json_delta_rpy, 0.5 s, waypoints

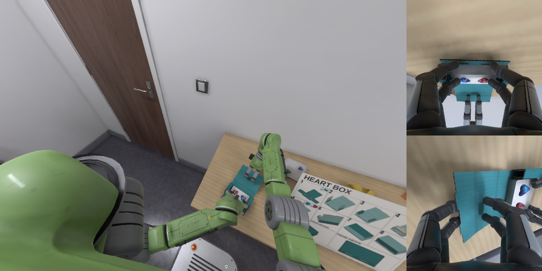R 546 -69 48, -22 6 -97, -94 25 23, 33, tips 18 -26 147, 18 24 147, -18 23 146, -18 -23 147. L 384 -26 29, 54 -15 -83, 26 97 0, 56, tips 19 36 146, 18 -36 147, -18 -36 146, -18 36 146. Base. Head 24 47. Camera 104 33 774, 62 28 -73, 41 -91 0

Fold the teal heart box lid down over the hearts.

{"right": {"position": {"x": -44.3, "y": 12.3, "z": 13.2}, "rotation": {"roll": 0.0, "pitch": 0.5, "yaw": 0.0}, "grip": 0.22, "thumb": {"thumb_x": 0.0, "thumb_y": 4.6, "thumb_z": -0.8}, "index": {"index_x": 0.0, "index_y": -0.3, "index_z": -0.4}, "middle": {"middle_x": 0.0, "middle_y": 0.3, "middle_z": 0.1}, "ring": {"ring_x": 0.0, "ring_y": -0.4, "ring_z": -0.2}}, "left": {"position": {"x": -0.6, "y": 0.9, "z": -5.6}, "rotation": {"roll": 0.2, "pitch": 0.7, "yaw": 0.0}, "grip": 0.45, "thumb": {"thumb_x": 0.0, "thumb_y": 0.3, "thumb_z": 0.3}, "index": {"index_x": 0.0, "index_y": 0.1, "index_z": 0.1}, "middle": {"middle_x": 0.0, "middle_y": -0.7, "middle_z": 0.3}, "ring": {"ring_x": 0.0, "ring_y": -1.0, "ring_z": 2.0}}}
